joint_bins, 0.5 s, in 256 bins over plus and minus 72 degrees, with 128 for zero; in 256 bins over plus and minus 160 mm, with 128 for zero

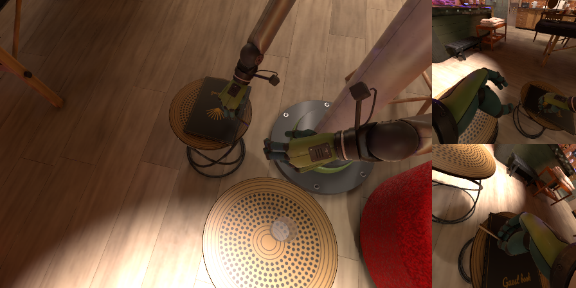R joints 15 13 -43 41 44 -10 -18, 454 -150 479, 0 3 -100, 91 42 1, 5, tips 16 36 124, 24 56 125, 7 55 125, -9 40 58, -21 40 53. L joints -8 12 -15 95 39 -34 14, 455 80 710, 9 -64 -77, -100 -5 -7, 44, tips 15 -18 124, 24 -76 125, 6 -76 125, -10 -40 66, -22 -39 59. Camera 668 240 1247, -12 -37 -92, -90 43 -6

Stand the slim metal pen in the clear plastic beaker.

114 135 146 169 122 104 146 0 128 128 128 128 128 128 128 128 128 127 129 127 128 129 127 132 129 127 125 130 123 128 115 128 128 128 128 128 128 128 128 128 128 128 128 128 128 128
